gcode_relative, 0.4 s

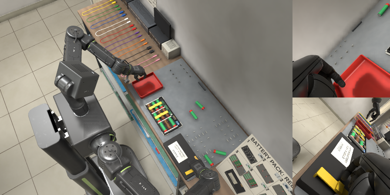R 408 -357 38, 5 9 -99, 1 100 9, 16, tips 15 19 91, 15 59 91, 6 37 59, -8 34 51, -18 33 47. L 431 242 102, 10 -1 -99, -99 10 -10, 12, tips 13 -22 105, 13 -57 106, 6 -37 62, -8 -34 55, -18 -33 50. Base. Camera 103 -617 1370, 19 49 -85, 88 -47 -7

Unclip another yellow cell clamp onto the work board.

T1 G91 G1 X-0.1 Y0.0 Z14.4 A0.0 B0.0 C0.0 S15.1
T1 M100 (thumb) -1.0 -0.3 0.1
T1 M100 (middle) 0.0 -0.7 1.2
T1 M100 (ring) 0.0 -0.2 1.8
T1 M100 (little) -0.1 0.5 1.3
T2 G91 G1 X0.0 Y0.0 Z0.0 A0.0 B0.0 C0.0 S12.2
